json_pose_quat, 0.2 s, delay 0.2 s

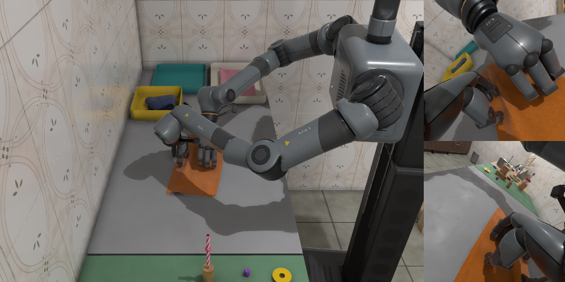R 498 -44 837, -1 0 -100, 0 100 0, 34, tips 17 21 123, 26 72 124, 6 72 125, -15 72 121. L 606 -40 838, 0 0 -100, 0 100 0, 34, tips 17 -22 123, 26 -72 124, 6 -72 124, -15 -72 121. Base. Camera 380 1099 1734, 8 -81 -58, -99 -10 0
{"right": {"position": [0.498, -0.044, 0.837], "rotation": [0.003, -0.002, -1.000, -0.002], "gripper": 0.034, "thumb": [0.017, 0.021, 0.123], "index": [0.026, 0.072, 0.124], "middle": [0.006, 0.072, 0.125], "ring": [-0.015, 0.072, 0.121]}, "left": {"position": [0.606, -0.040, 0.838], "rotation": [0.002, -0.002, -1.000, -0.001], "gripper": 0.034, "thumb": [0.017, -0.022, 0.123], "index": [0.026, -0.072, 0.124], "middle": [0.006, -0.072, 0.124], "ring": [-0.015, -0.072, 0.121]}, "base": [0.000, 0.000, 0.000]}

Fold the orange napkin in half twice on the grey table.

{"right": {"position": [0.499, -0.044, 0.832], "gripper": 0.035, "index": [0.026, 0.073, 0.124], "middle": [0.006, 0.073, 0.125]}, "left": {"position": [0.606, -0.041, 0.832], "rotation": [0.001, -0.001, -1.000, 0.001], "index": [0.026, -0.073, 0.124], "middle": [0.006, -0.073, 0.124], "ring": [-0.015, -0.073, 0.121]}}
